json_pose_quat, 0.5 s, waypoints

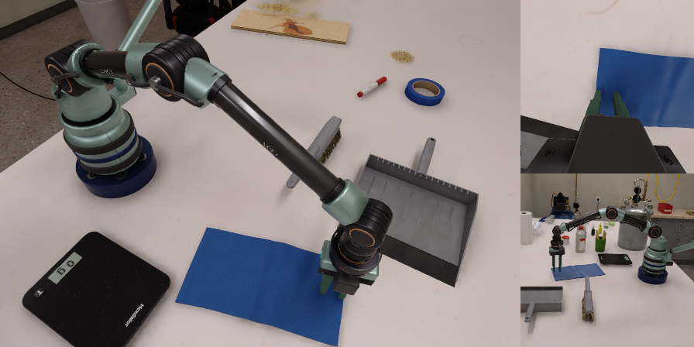R 567 -33 932, 1 0 -100, -97 -25 -1, 22. Camera 539 -267 1494, -30 56 -77, 87 49 1
{"arm": {"position": [0.567, -0.033, 0.932], "rotation": [0.003, -0.791, 0.612, -0.004], "gripper": 0.022}}

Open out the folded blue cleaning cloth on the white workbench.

{"arm": {"position": [0.572, -0.033, 0.921], "rotation": [0.002, -0.790, 0.613, -0.005]}}
